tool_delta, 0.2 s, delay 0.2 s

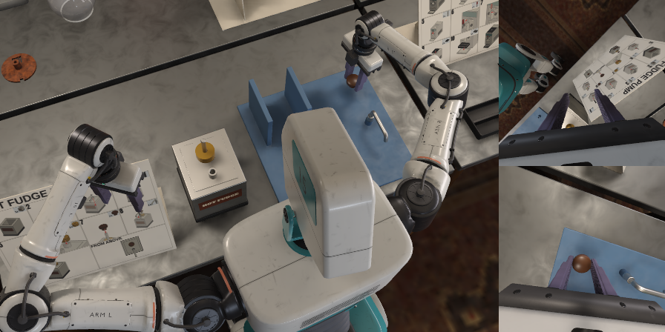R 309 1417 963, 0 100 0, 51 0 -86, 43. L -278 1102 443, 0 100 0, -96 0 26, 63. Base. Camera 1460, -1 90 43, 100 1 0

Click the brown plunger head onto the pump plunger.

R496500415500500499462 L500500500 B500500500
